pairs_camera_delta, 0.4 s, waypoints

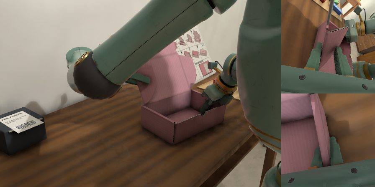R 224 55 1026, -32 64 70, 78 -24 58, 9. L 7 -38 932, 83 23 51, 55 -16 -82, 26. Base. Camera 463, 0 -92 -38

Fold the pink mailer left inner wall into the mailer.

R: position x=-1 y=+5 z=+3 rotation rx=+1.6 ry=-0.8 rz=+1.0 grip=-9 | L: position x=-39 y=-13 z=-29 rotation rx=-0.5 ry=-0.5 rz=-0.1 grip=+18 | base forward=+0 left=+0 turn_left=+0.0
